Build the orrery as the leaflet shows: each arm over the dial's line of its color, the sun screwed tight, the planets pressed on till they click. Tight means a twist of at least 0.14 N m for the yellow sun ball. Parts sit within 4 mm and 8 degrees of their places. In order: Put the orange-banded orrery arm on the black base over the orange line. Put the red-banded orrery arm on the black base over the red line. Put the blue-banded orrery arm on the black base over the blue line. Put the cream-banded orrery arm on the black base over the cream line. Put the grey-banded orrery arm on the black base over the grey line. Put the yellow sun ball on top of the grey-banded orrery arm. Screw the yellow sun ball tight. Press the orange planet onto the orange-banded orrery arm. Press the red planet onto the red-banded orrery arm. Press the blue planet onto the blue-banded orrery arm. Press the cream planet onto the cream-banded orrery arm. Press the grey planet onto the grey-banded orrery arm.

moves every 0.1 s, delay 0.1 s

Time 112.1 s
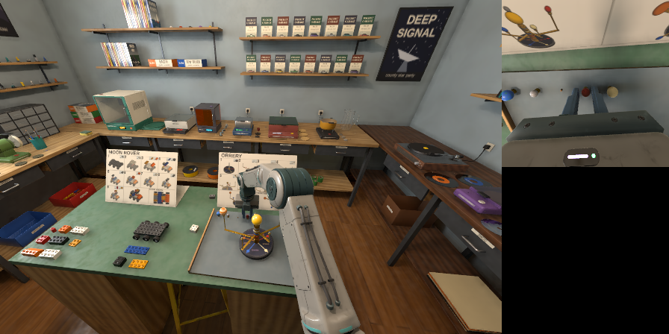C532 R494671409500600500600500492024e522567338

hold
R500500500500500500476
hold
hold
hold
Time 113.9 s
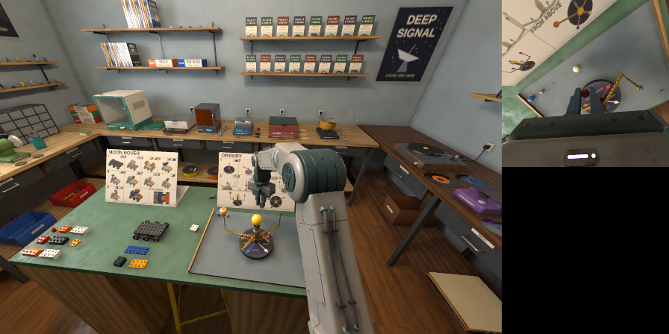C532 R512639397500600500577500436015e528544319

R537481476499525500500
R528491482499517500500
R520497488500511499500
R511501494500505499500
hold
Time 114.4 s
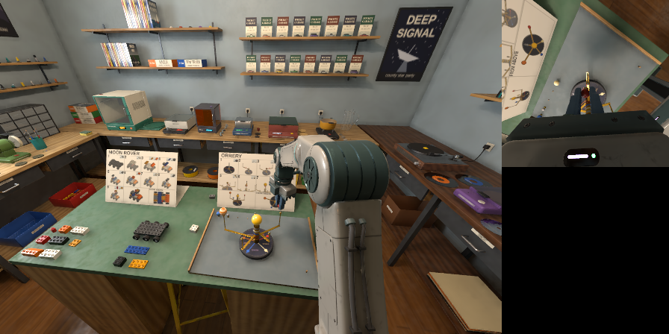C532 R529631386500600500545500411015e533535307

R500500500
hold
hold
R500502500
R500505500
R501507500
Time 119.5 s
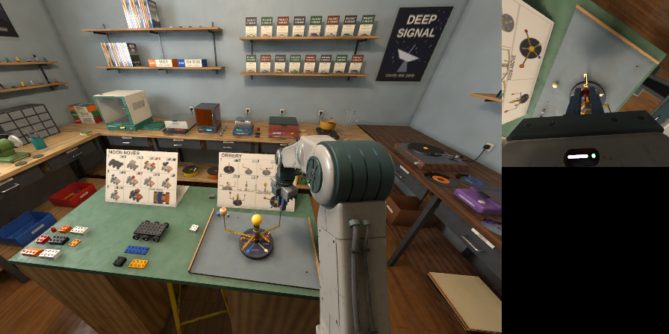C532 R530632385500600500544500410015e534535306

R501502500
R502505500
R502506500
R501506500
R501506500
R501506500
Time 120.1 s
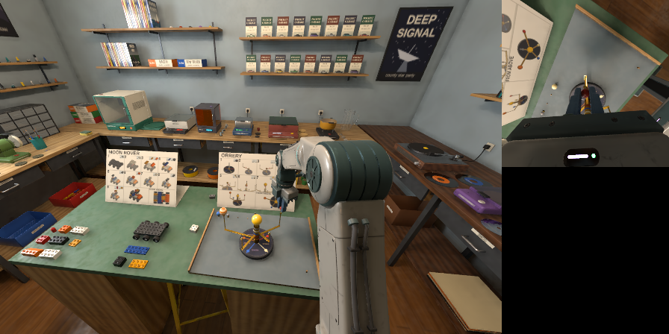C532 R530634385500600500544500410015e534535307

R500505500
R500504500
R500504500
R501505500
R501507500
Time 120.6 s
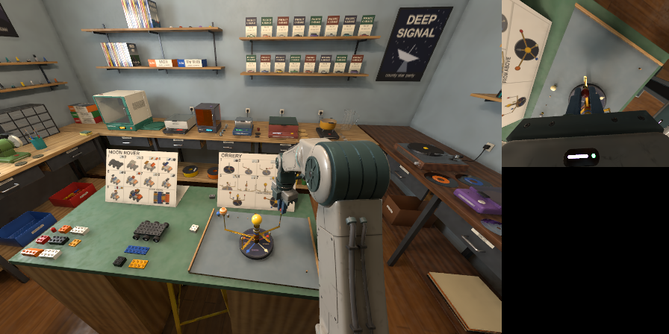C532 R531636385500600500544500410015e534536308

R500500500
hold
R499500500
hold
hold
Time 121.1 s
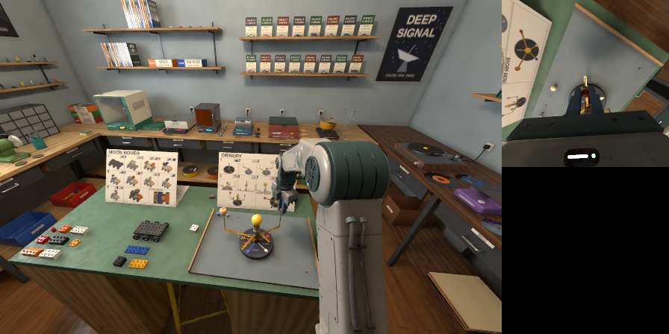C532 R531636385500600500544500410015e534536308

hold
R499492499
R498484498
R498486499
hold
hold
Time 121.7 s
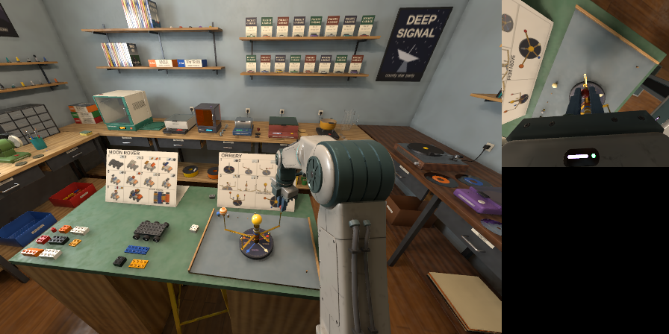C532 R530632385500600500544500410015e534535306

R501500500
hold
hold
R501499500
hold
hold
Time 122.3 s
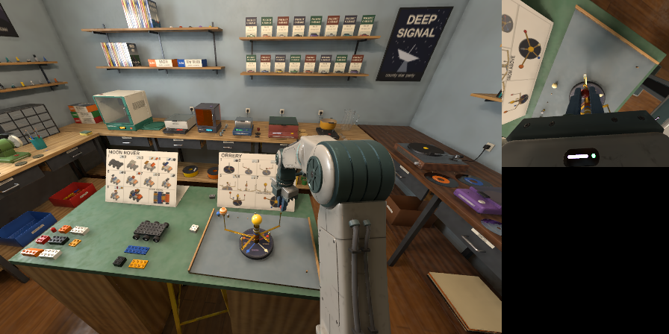C532 R530632385500600500544500410015e534535306

hold
R500501500
R500503500503500501500
R500504501505500503500
R500505501507500503500
R500505501507500503500
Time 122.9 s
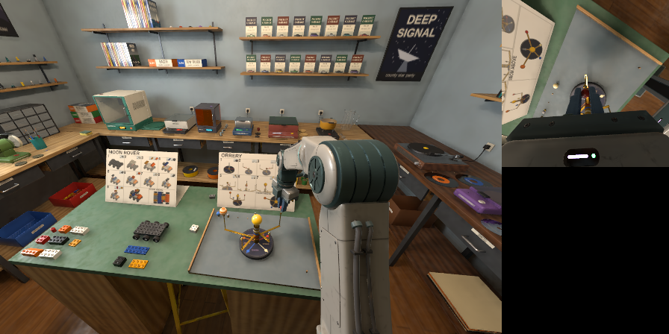C532 R531633385498600505544505410015e535534304

R500506501505500502500
R500505500
R500505500
R500505500
R501505500
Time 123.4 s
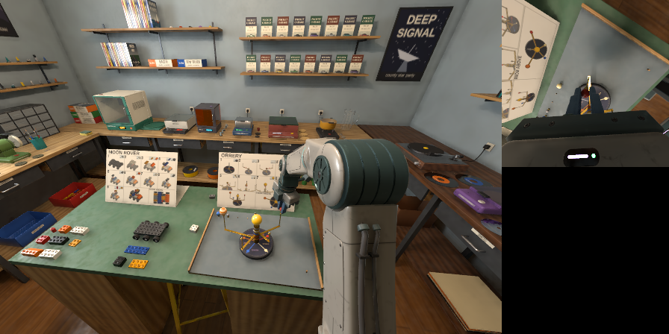C532 R530635385496599510544511411015e535533303

R502505501
R502505501
R502505501
R502505501
hold
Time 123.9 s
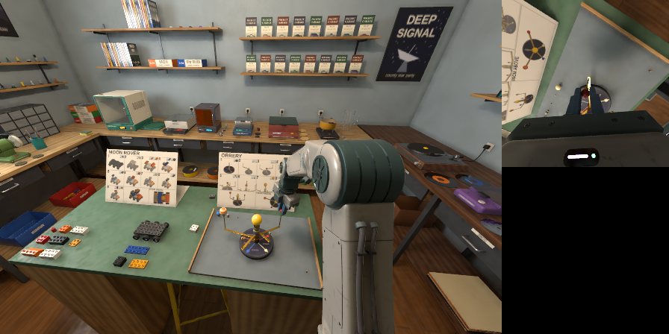C532 R531638386496599510544511411015e535534304

R500500500
hold
hold
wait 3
R499498500
R497496500501499500500
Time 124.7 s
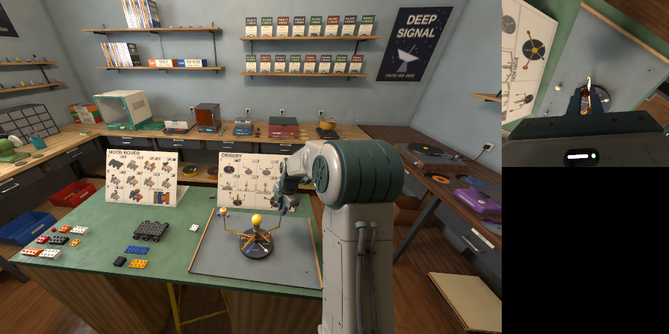C532 R531638386496599510544511411015e535534304

R497496500
R499498500500499500514
R500500500500500500511
hold
hold
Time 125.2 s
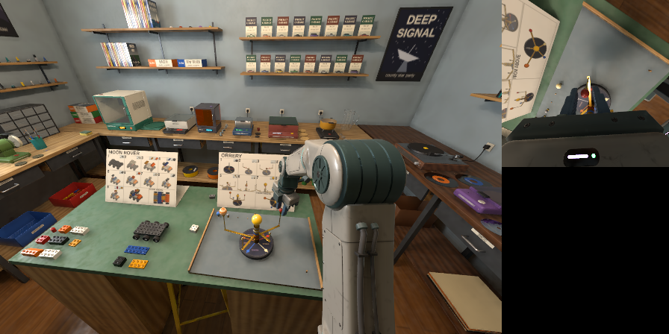C532 R530637386496599511545511411026e535533304

R500497500499499500500
R500487499494497497500
R496476500490494494500
R478473507493483493505
R458478515499471495500
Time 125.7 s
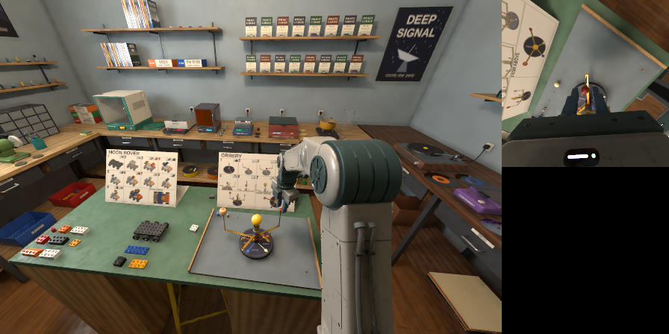C532 R530632386499600504549504413026e534534305

R445491521502462497497
R441503523503458498500
R441513524504456498500
R442517523505455498500
R443521522505454499500
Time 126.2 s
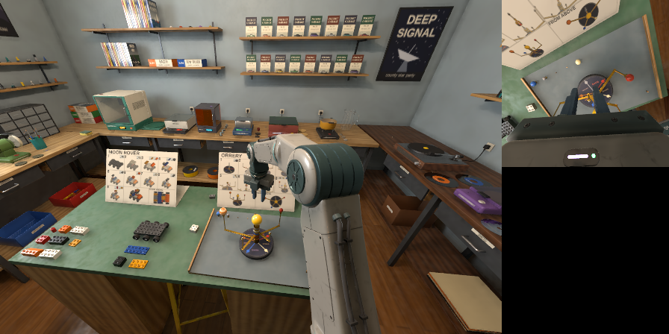C532 R501629397503600508595500468028e525542315

R445524522505454500500
R446527521505455501500
R446530521505455502500
R448534520504458503500
R454537518503462503500
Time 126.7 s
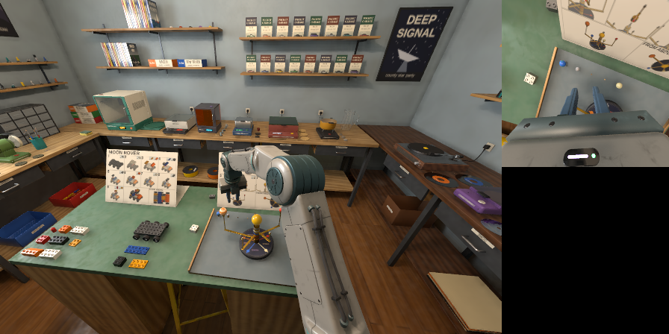C532 R475641407494599514592500539028e520553327

R466537512503470502500
R478536508502477502500
R488529505502487502500
R495522503
R498512501
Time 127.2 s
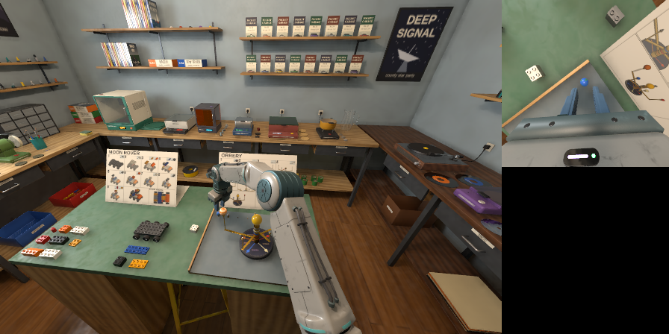C532 R459659413484598512563500578028e516570338

hold
R501500501500500500500
R501499500
hold
hold
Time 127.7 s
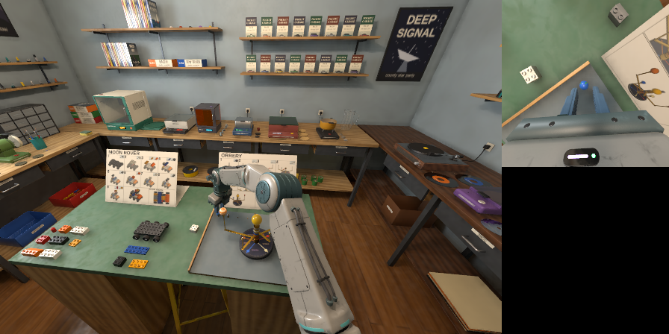C532 R459662413484598513562500578028e516571339

hold
R500500500
R499500501
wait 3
R498508499
R497516500
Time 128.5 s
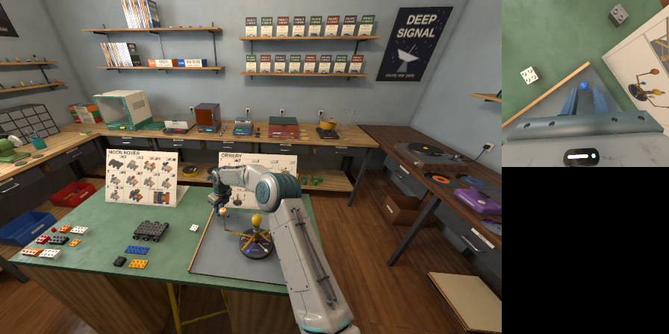C532 R459662414484598513562500578028e515572339

R496520501
R497517502
R498512501
R499508500
hold
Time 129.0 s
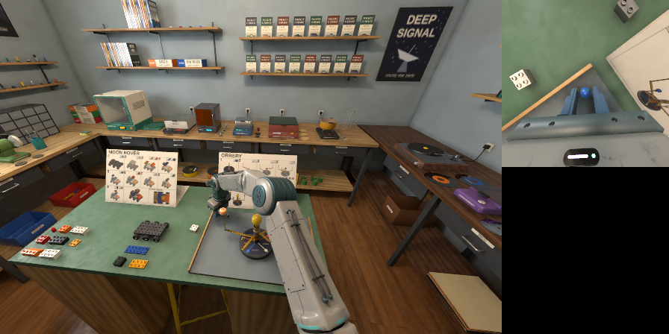C532 R457671414484598513562500578028e514576341

hold
R501500500500500500472
hold
R500500500
hold
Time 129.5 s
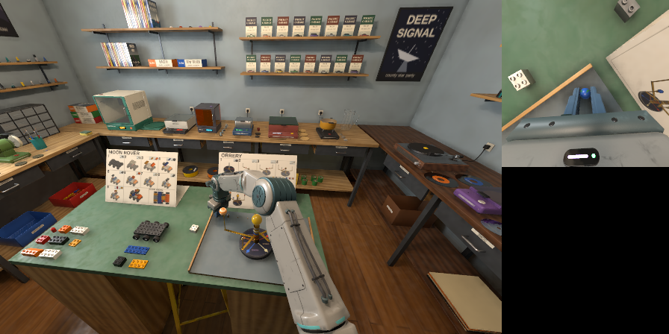C532 R457671414484598513562500578019e513577342

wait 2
R500496500
R501491500
R502481499
R505471497
R507456494
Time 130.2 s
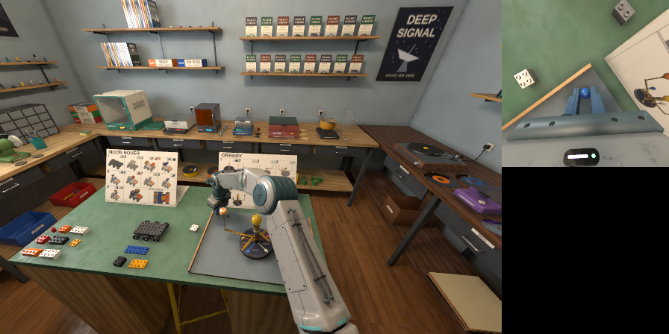C532 R458664414484598513562500578019e515573340

R509444492500498500500
R509437490500490500500
R510439485499481500500e521475487
R514446474499471500500e528473485
R520455462500464500500e534469480
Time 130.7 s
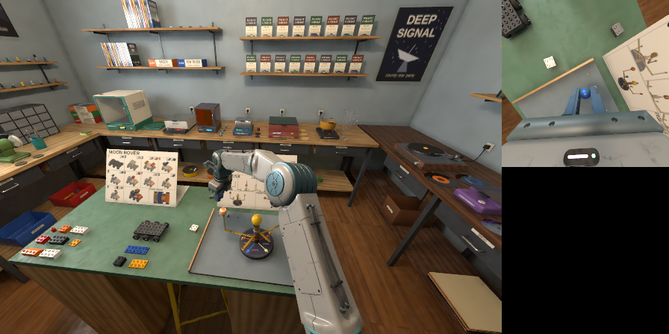C532 R462637408482598510547500588019e521560333

R525467450500459500500
R529479444500456499500
R531490441499455499500
R531497441499455500500
R531504442499458500500
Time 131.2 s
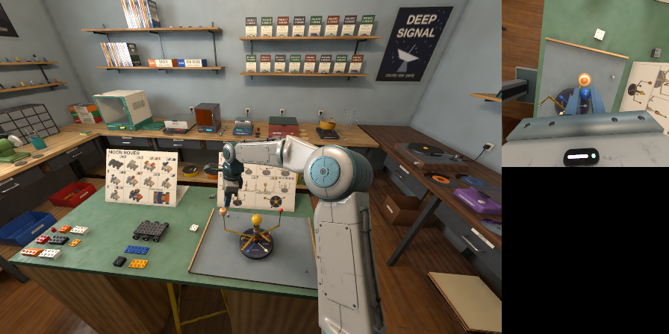C532 R475625382481598496475499597019e539544320

R530508446499462500500
R526511453499468500500
R521513462499475500500
R514514474499483499500
R509513484500489499500
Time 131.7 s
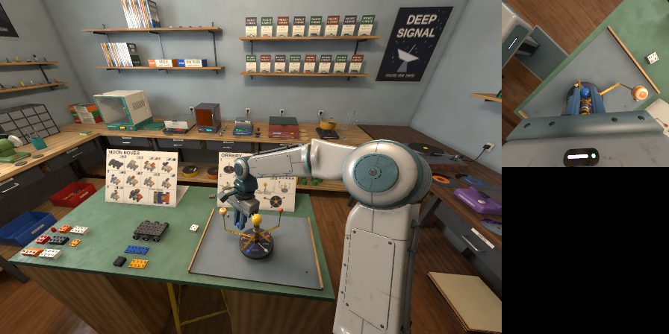C532 R488629358486598485427500568019e550537307

R504508492500494500500
hold
hold
hold
R500501500
R501503499
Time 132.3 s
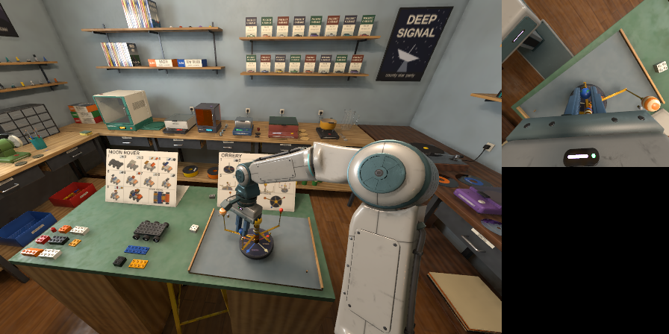C532 R490632355487598484422500563019e552536306

R501504499499500499500
R502505498
R501506499499500499500
R501506499
R500505500
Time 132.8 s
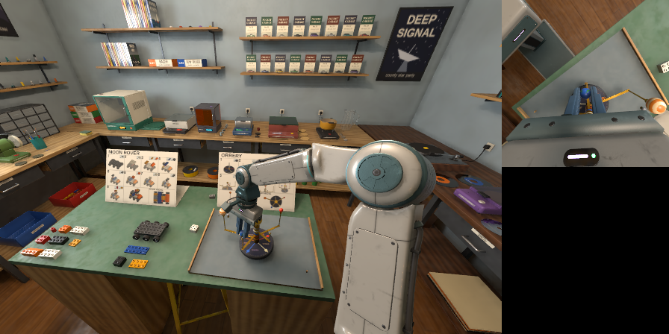C532 R490634354488598483422502563019e552537307

R500504500
R500503499
R500505499
R500506499
R499506499
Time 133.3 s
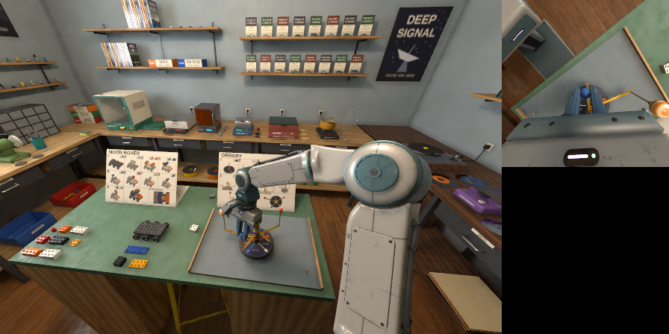C532 R490637354489598483422502563019e552538309

R499504499
hold
R500500500
hold
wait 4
R501499502500501500500
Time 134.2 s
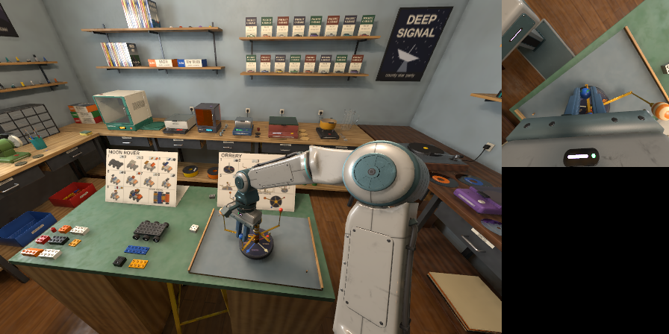C532 R490638354489598483422502563019e551538309

R501497503500502500500
R501497503
R500499502500501500514
R500500501500500500511
hold
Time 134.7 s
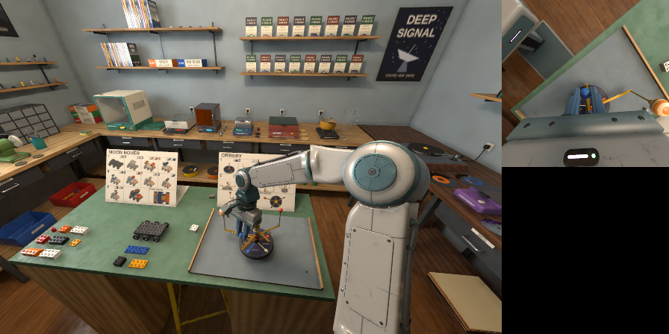C532 R490637355488598483423502564032e552538309

hold
R500498500500501500500
R500487502501505500500
R502475508502512501497
R505471521502527501507
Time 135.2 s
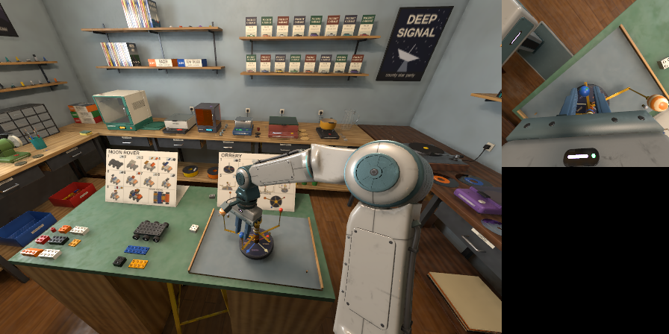C532 R490633355487598484426501568027e551537307

R509476535501542500500
R511486543500549500500
R511496544500551499500
R512504542500551499500
R511508541500550499500
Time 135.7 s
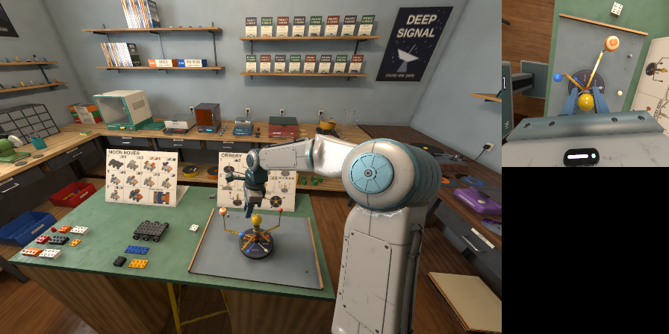C532 R495625374481598499494500600027e548534304

R511512538500550499500
R511516536500551499500
R511519534500551499500
R511522532500551499500
R510526529500551499500
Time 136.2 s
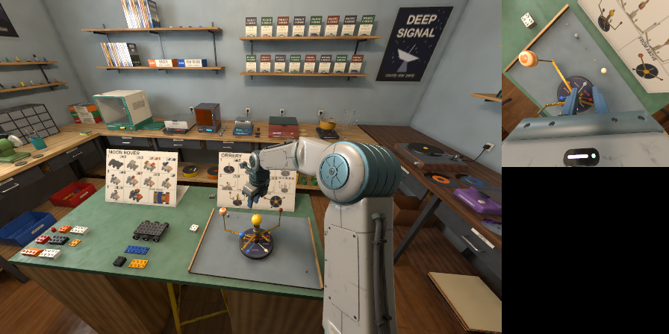C532 R501633393488599512574500567027e541538311

R509530526499551499500
R508534523499550500500
R508537519499550500500
R506540514500547500500
R504539509500543500500
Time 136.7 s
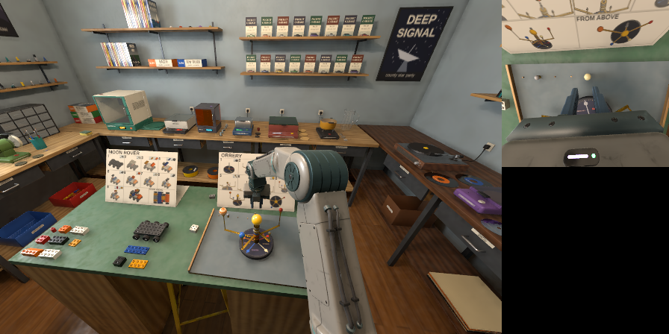C532 R506652405503599515597500477027e526549324

R503533504500533500500
R502523502500523500500
R501512500500511500500
R500505500500504500500
hold
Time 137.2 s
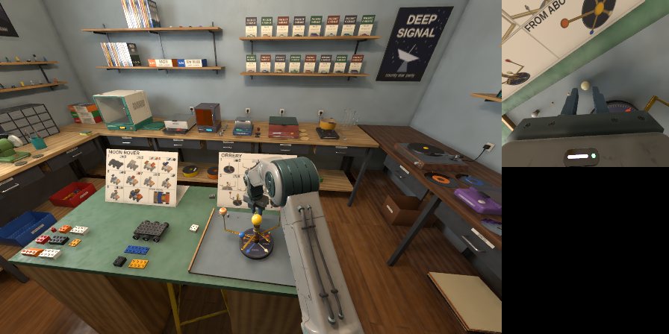C532 R506662407508599512583500444027e520555329

hold
R500507501
R501514502
R502518502
R502516502
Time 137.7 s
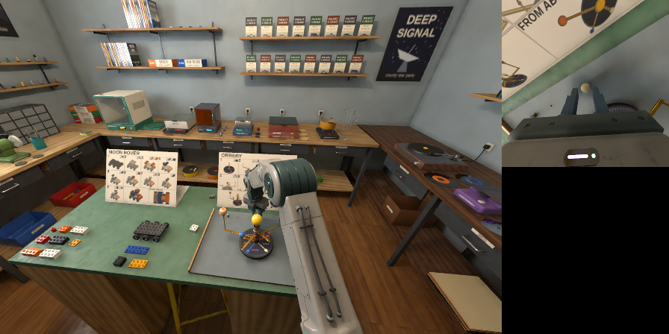C532 R507667407508599512583500444027e520558331

R501512501
R501508501
hold
hold
R500500500500500500473
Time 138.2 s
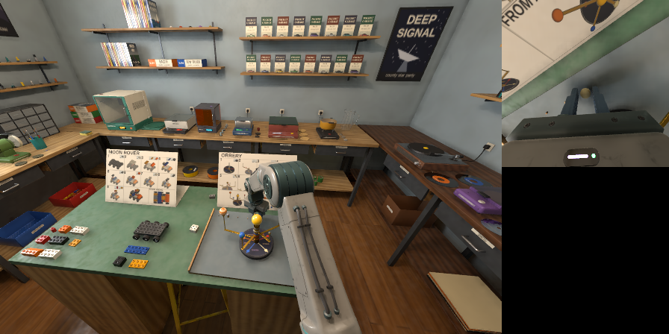C532 R507671408508599512583500444027e519560332

hold
hold
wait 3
R500496500
R500490500
R499479499500502500500e505489492
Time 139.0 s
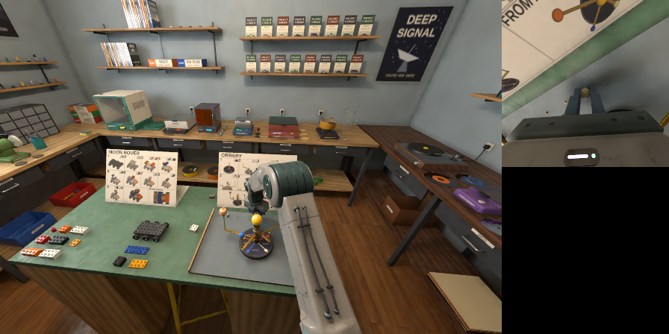C532 R507670408508599512583500444018e519559332

R499466497500508500500
R502450492500522500500
R504438486500537500500
R505436476500547500500
R507441466499553500500
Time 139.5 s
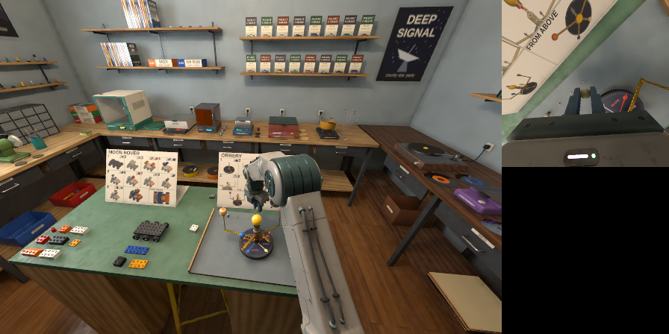C532 R508650405511599510563501423018e519550324

R509450455499555500500
R511459447499555499500
R512472439499554499500
R512484436499552500500
R512499441499544500500
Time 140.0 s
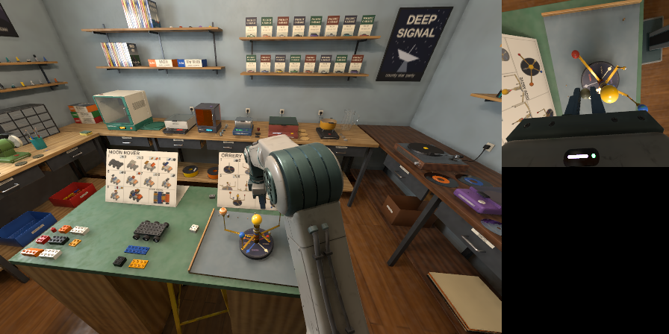C532 R512627382514599497474501403018e517535303

R510510451499535500500
R506517468499525500500
R503517482499517500500
R501512493
hold
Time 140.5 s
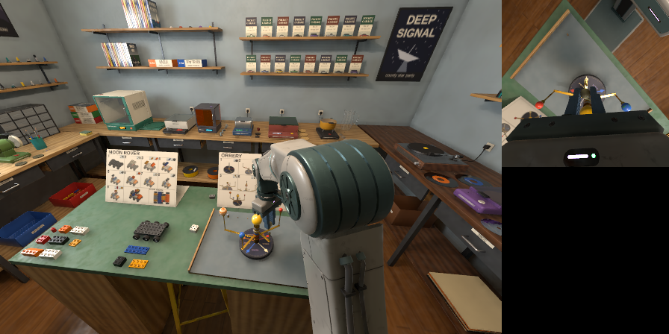C532 R516630360510599489426500433018e520529291

R500501499500500500500
hold
R501500500
R501502501
R502504501
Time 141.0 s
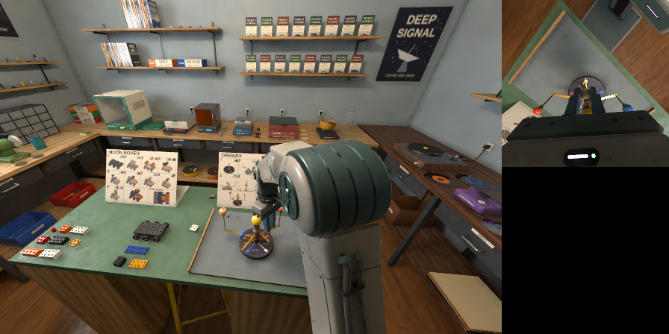C532 R516632360509599489425500434018e520529291

R502506500
R502506500
R501505501
R500504501
R500503500
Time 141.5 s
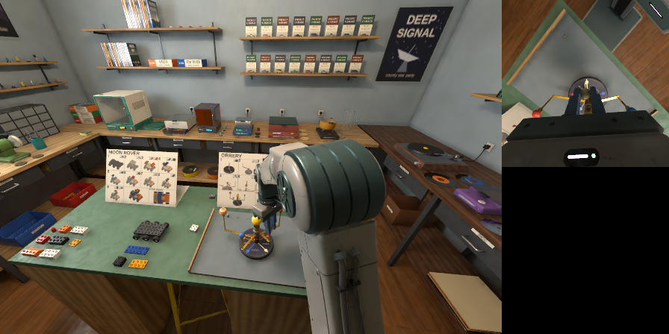C532 R517634360510599489425500434018e520530293

R500504499
R501505499
R501506499
R501505499
R501504499
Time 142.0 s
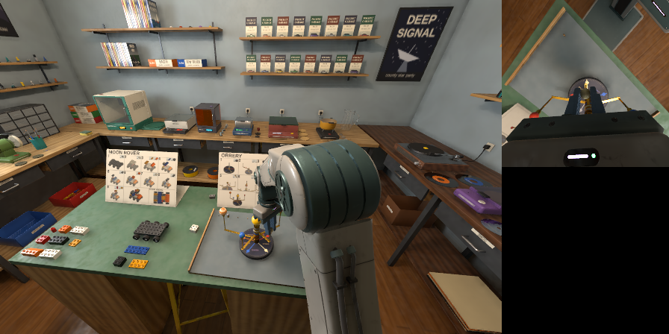C532 R517637360509599489425500434018e519530293

R501503499
R500500500500500500500
hold
hold
hold
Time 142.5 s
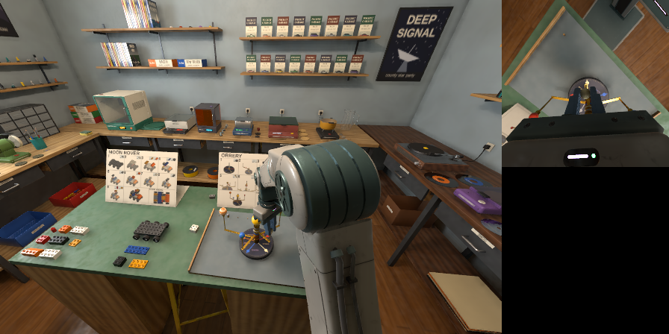C532 R517637360510599489425500434018e519530293

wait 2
R499499500499502500500
R497498500499503500500
R498498500
R499499500500501500514
R499500500500500500511
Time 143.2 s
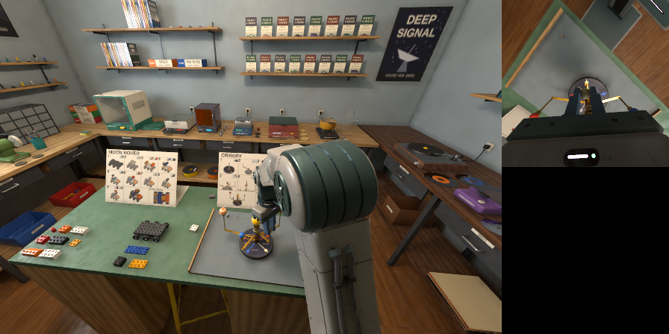C532 R516636360510599488423500436018e519531294

hold
R500500500
R500497500
R499485501501497500500
R496472505501492501492
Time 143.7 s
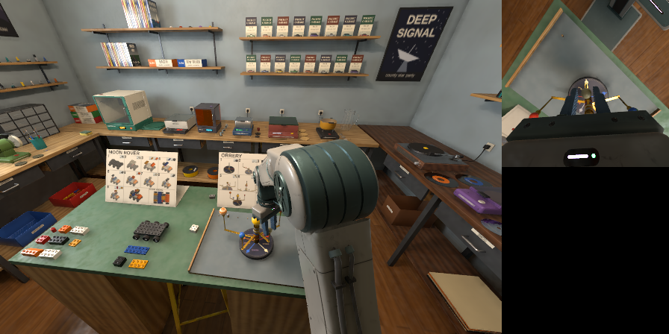C532 R516636360510599488423500436029e519530293

R484466519501481501500
R471472535501469502500
R459491547501460502500
R455510551501456503500
R455525551501453504500
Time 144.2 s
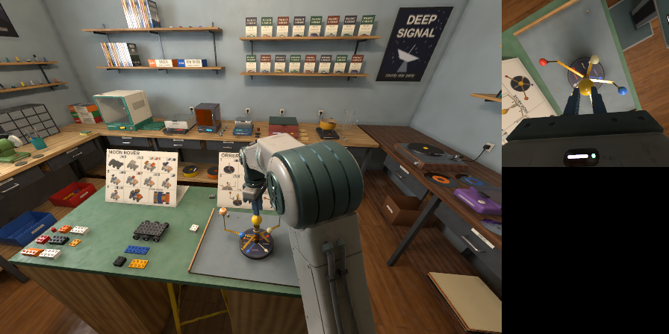C532 R503625375511599495461500408021e517532296

R456532550501451505500
R458537548500451505500
R460541546500451504500
R462545543499453504500
R465547538499457504500
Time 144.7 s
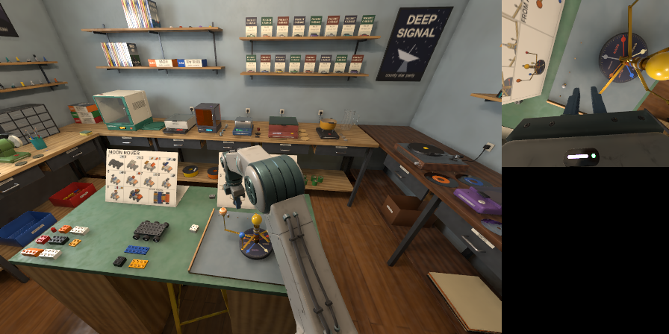C532 R480644402504600501551499414021e508555324

R472545531499465503500
R479541523499472502500
R487533514500480502500
R493526507500487501500
R498514503500494501500
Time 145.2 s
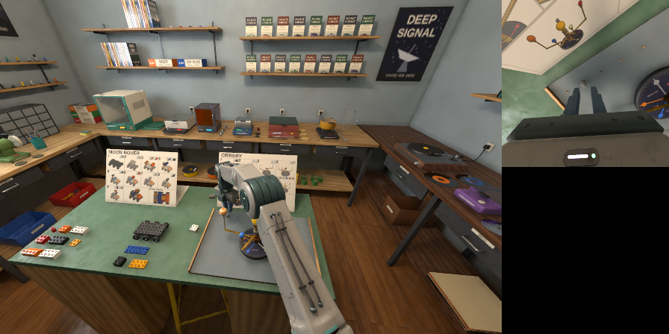C532 R470663412500600500584500445021e505574337

hold
hold
hold
R499506500
R499512500
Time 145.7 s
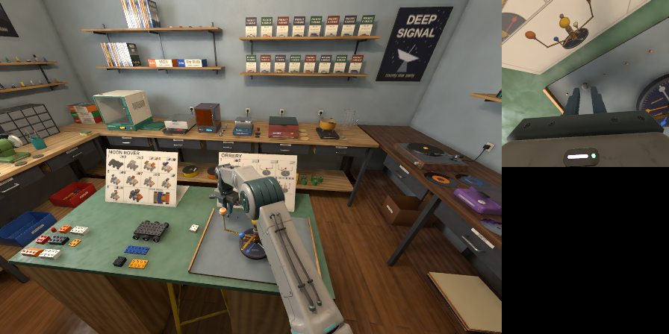C532 R470664412500600500585500447021e505575338

R499515500500499500500
R500514500
R500511499
R500508500
hold
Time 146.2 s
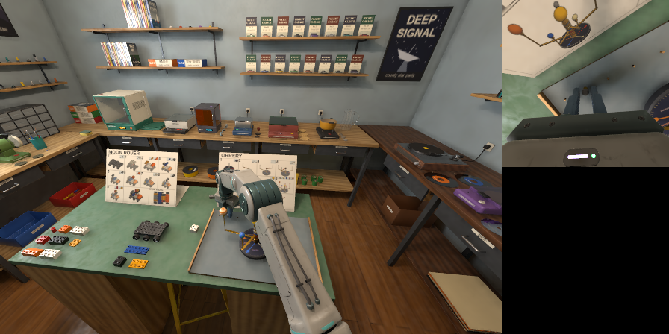C532 R470671412500600500585500447021e505578339

hold
hold
R500500499500500500479
hold
R500500500
hold
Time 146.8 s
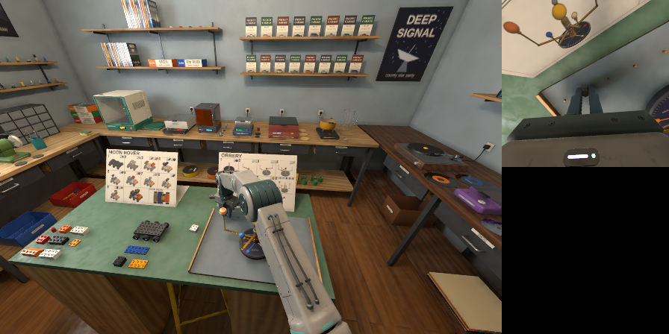C532 R470672412500600500585500447012e505578339

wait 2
R500496500
R501491500
R502480498500498500500
R506469495500494500500
R515456488500487500500
